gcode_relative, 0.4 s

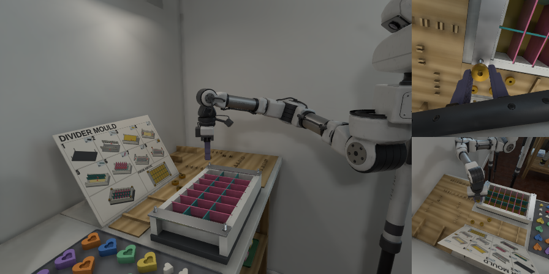R 754 -48 117, 1 0 -100, -41 91 0, 28. Base. Camera 401 711 397, 42 -88 -24, -91 -42 -3

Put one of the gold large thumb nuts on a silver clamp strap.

G91 G1 X-3.4 Y-0.4 Z-5.1 A-0.1 B0.3 C0.6 S0.2
